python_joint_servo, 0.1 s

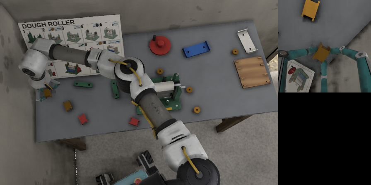R joints 80 3 -88 50 -94 74 145, 637 145 54, 4 19 -98, 16 97 19, 32, tips 0 -28 201, 17 10 200, -18 9 199. Torso joints 370. Base. Camera 108 -70 1179, 28 -14 -95, -46 -89 0
arm.servo_j([1.396, 0.059, -1.542, 0.875, -1.636, 1.289, 2.536])
arm.gripper.move(0.032)
arm.move_thumb(0.000, -0.028, 0.201)
arm.move_index(0.017, 0.010, 0.200)
arm.move_middle(-0.018, 0.009, 0.199)
torso.move(0.370)
base.move(0.000, 0.000, 0.000)

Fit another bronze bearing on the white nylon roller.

arm.servo_j([1.434, 0.263, -1.535, 1.172, -1.628, 1.330, 2.644])
arm.gripper.move(0.018)
arm.move_thumb(0.000, -0.006, 0.195)
arm.move_index(0.014, -0.005, 0.197)
arm.move_middle(-0.015, -0.006, 0.196)
